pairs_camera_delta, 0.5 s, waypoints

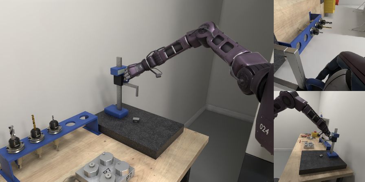R -52 -66 1083, -57 38 73, -70 24 -67, 10, tips 13 22 105, 13 53 105, 5 37 62, -9 34 55, -18 33 50. Camera 623, 3 -93 -36

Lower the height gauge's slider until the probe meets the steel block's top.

position x=+0 y=-1 z=+0 rotation rx=-0.2 ry=-0.3 rz=+0.0 grip=-10 thumb thumb_x=-1 thumb_y=+9 thumb_z=+0 index index_x=+1 index_y=-10 index_z=+0 middle middle_x=+0 middle_y=+0 middle_z=+0 ring ring_x=+0 ring_y=+0 ring_z=+0 little little_x=-1 little_y=+0 little_z=-1
